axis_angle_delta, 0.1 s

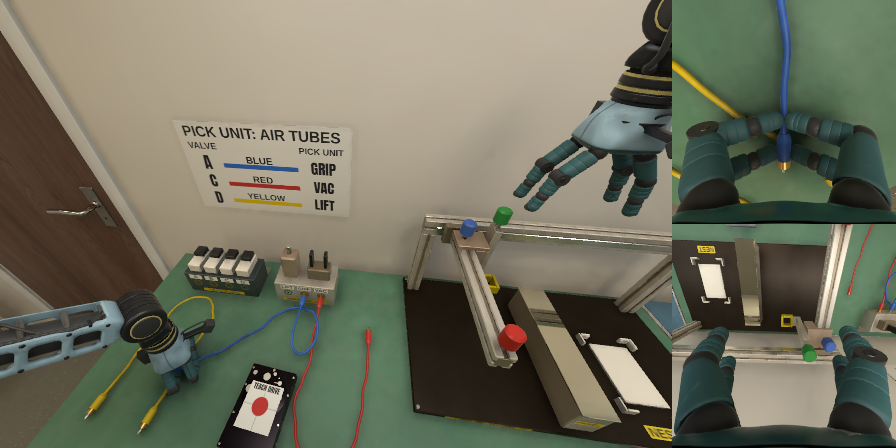R 493 -315 408, 0 0 -100, 0 100 0, 112, tips 19 -66 131, 19 66 131, -19 66 131, -19 -66 131. L 358 363 -3, 2 -2 -100, -82 -57 0, 0, tips 19 7 109, 19 -8 109, -19 -12 108, -19 12 108. Base. Camera 139 8 620, 77 7 -63, 9 -100 0

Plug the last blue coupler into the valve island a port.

right position: 0.0 0.0 0.0; thumb: 0.0 0.0 0.0; index: 0.0 0.0 0.0; middle: 0.0 0.0 0.0; ring: 0.0 0.0 0.0
left thumb: 0.0 -1.2 -1.1; index: 0.0 1.9 -1.7; middle: 0.0 1.7 -1.4; ring: 0.0 -1.8 -1.6
base: 0.0 0.0 0.0
